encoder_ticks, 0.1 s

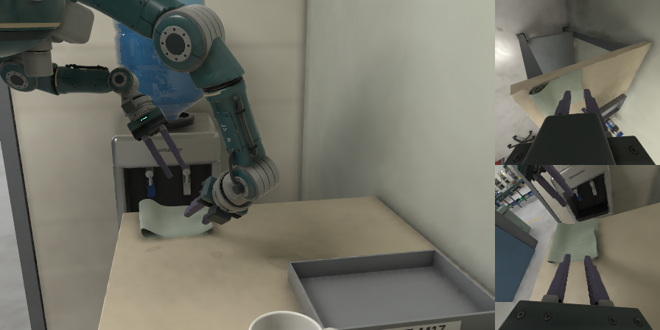R joints 38 63 -122 53 -156 -65 53, 206 -300 53, 29 77 -56, 65 -59 -48, 27. L joints 35 -1 -63 69 51 -56 92, 306 -146 93, 4 -61 -79, 65 -59 48, 26. Torso joints 754. Camera -412 -857 409, 78 55 -30, 58 -81 0
2483,2766,662,2654,277,1309,2652,27,2444,2032,1330,2832,2624,1413,3094,26,754

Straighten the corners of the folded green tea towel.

2504,2852,668,2786,266,1385,2578,30,2444,2032,1329,2833,2624,1413,3095,26,754
